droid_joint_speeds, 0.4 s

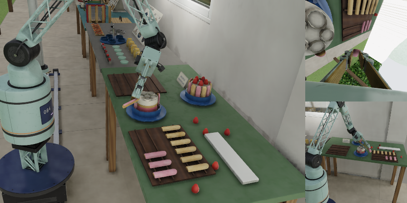R joints -10 37 114 -67 71 39, 705 -182 151, -2 -88 -47, 34 -45 83, 25. Torso joints 15. Base. Camera 1003 -1291 743, -17 86 -47, 97 23 7

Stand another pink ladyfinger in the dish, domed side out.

[-0.18, -0.30, 0.50, -0.33, -0.37, 0.78, 0.87, 0.000, 0.000, 0.000, 0.000]
